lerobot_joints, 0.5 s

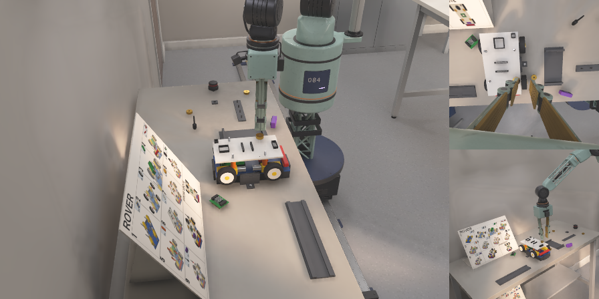R joints 27 40 89 0 51 73, 787 -383 144, 0 0 -100, -99 17 0, 33. Torso joints 104. Base. Camera 1847 -574 798, -81 6 -58, 9 100 -3
{"j1.pos": 26.8, "j2.pos": 40.5, "j3.pos": 88.9, "j4.pos": -0.1, "j5.pos": 50.5, "j6.pos": 72.8, "grip.pos": 19, "t1.pos": 103.6, "forward.pos": 0.0, "left.pos": 0.0, "turn_left.pos": 0.0}

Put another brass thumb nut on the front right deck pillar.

{"j1.pos": 27.1, "j2.pos": 39.6, "j3.pos": 91.0, "j4.pos": -0.2, "j5.pos": 49.4, "j6.pos": 33.8, "grip.pos": 22, "t1.pos": 103.6, "forward.pos": 0.0, "left.pos": 0.0, "turn_left.pos": 0.0}
